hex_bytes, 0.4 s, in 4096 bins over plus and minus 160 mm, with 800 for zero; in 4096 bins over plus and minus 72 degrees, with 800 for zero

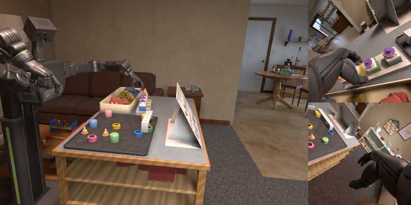R -376 188 729, 0 100 0, 98 0 18, 56, tips 13 5 105, 20 74 105, 5 74 105, -9 34 55, -18 33 50. L -112 352 1585, 1 100 1, -98 1 -20, 41, tips 12 -13 104, 20 -67 105, 6 -66 105, -8 -34 55, -18 -33 50. Base. Camera 521, 1 27 96, 100 -4 0

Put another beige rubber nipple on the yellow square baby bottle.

7FC7FF8028008008004CD800800800800800800800800800800800800800800800C3F9EC8A57F17FC96D7D8800800800800800800800800800800800800800800800800800800
